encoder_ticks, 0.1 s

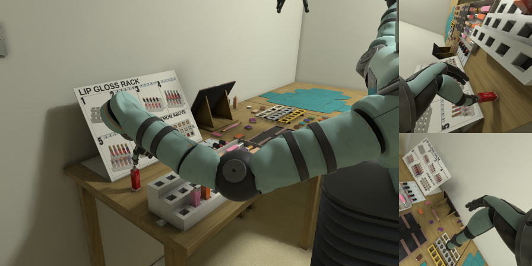R joints 53 135 -11 97 157 -95 41, 377 -416 484, 1 0 -100, 100 0 1, 81, tips 13 -10 103, 18 89 104, 3 89 105. L joints 64 34 -14 61 111 -103 -59, 655 191 107, 38 -9 -92, 20 98 -1, 38, tips 13 -14 105, 18 -65 105, 4 -65 106. Torso joints 191. Base. Camera 225 791 466, 37 -85 -37, -92 -40 0
2648,3582,1918,3156,3831,965,2514,81,13,-10,103,18,89,104,3,89,105,2780,2438,1886,2736,3307,872,1375,38,13,-14,105,18,-65,105,4,-65,106,191,0,0,2048

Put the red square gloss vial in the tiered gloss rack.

2649,3582,1918,3156,3832,965,2514,81,13,-10,103,18,89,104,3,89,105,2791,2412,1897,2673,3256,921,1295,38,13,-14,105,18,-65,105,4,-64,105,191,0,0,2048
